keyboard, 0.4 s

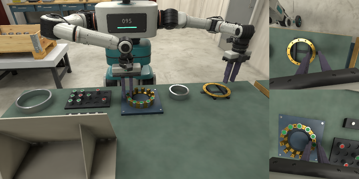R -44 497 711, 0 100 0, -100 0 -5, 21. L 505 477 812, 0 100 0, 95 0 30, 34. Base. Camera 1405, -1 55 84, 100 2 0

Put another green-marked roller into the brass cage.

R> f3 z14
